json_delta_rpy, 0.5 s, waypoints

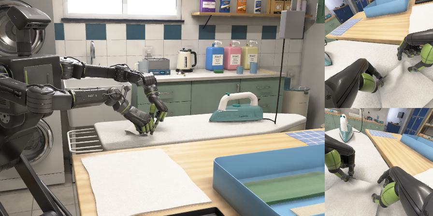R 573 141 17, 0 41 -91, 99 11 5, 21, tips 15 22 124, 15 72 125, 6 44 74, -10 41 66, -21 39 60. L 559 245 20, -13 -30 -95, -99 3 12, 0, tips 14 -38 125, 17 -52 126, 6 -45 63, -10 -43 56, -22 -42 51. Camera 1248 -1046 462, -44 87 -24, 89 45 1

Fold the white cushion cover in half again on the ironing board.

{"right": {"position": {"x": 0.4, "y": 0.3, "z": 1.1}, "thumb": {"thumb_x": -0.3, "thumb_y": -0.6, "thumb_z": 0.1}, "index": {"index_x": -0.1, "index_y": -0.5, "index_z": -0.1}, "middle": {"middle_x": 0.0, "middle_y": 0.1, "middle_z": -0.3}, "ring": {"ring_x": 0.0, "ring_y": 0.0, "ring_z": 0.2}, "little": {"little_x": 0.2, "little_y": 0.0, "little_z": -0.4}}, "left": {"position": {"x": 6.3, "y": -1.2, "z": -1.5}, "grip": 0.18, "thumb": {"thumb_x": 1.0, "thumb_y": 13.8, "thumb_z": -0.2}, "index": {"index_x": -1.7, "index_y": -17.9, "index_z": -1.1}, "middle": {"middle_x": 0.0, "middle_y": 2.2, "middle_z": 8.2}, "ring": {"ring_x": 0.1, "ring_y": 3.2, "ring_z": 10.0}, "little": {"little_x": 1.0, "little_y": 2.6, "little_z": 7.3}}}
